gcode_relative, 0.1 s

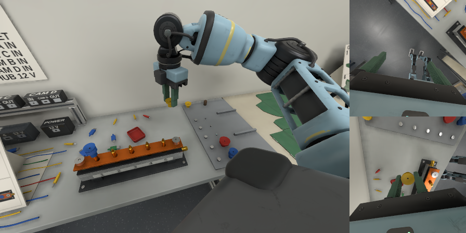R 503 -297 182, 1 0 -100, -100 1 -1, 32. L 399 290 292, 0 0 -100, 0 -100 0, 110. Base. Head -40 40. Camera 189 -55 442, 59 -49 -64, -64 -77 0

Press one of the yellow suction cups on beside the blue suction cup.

T1 G91 G1 X-1.6 Y23.8 Z1.5 A0.0 B0.2 C2.4 S23.3
